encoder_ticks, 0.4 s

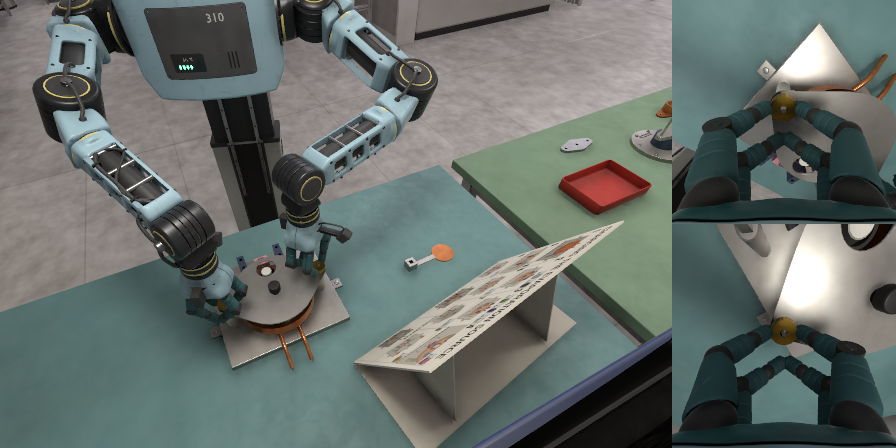R joints 83 -4 -109 43 99 -73 -36, 563 3 943, 0 0 -100, 13 99 0, 20, tips 19 -18 130, 19 19 131, -19 6 126, -19 -4 126. L joints 64 43 -79 98 -110 85 26, 473 174 944, 0 0 -100, 88 -47 0, 21, tips 19 18 131, 19 -19 131, -19 -5 126, -19 5 126. Torso joints 805. Base. Camera 955 197 1555, -69 5 -72, 11 99 -3
2996,2000,808,2533,3172,1222,1637,20,19,-18,130,19,19,131,-19,6,126,-19,-4,126,2774,2535,1146,3160,795,3017,2343,21,19,18,131,19,-19,131,-19,-5,126,-19,5,126,805,0,0,2048

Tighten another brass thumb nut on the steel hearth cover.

3004,2042,813,2597,3159,1232,2000,5,19,6,119,19,-18,109,-19,-16,112,-19,17,112,2795,2563,1115,3189,811,3002,1952,6,18,-8,118,19,17,110,-19,17,112,-19,-16,112,805,0,0,2048
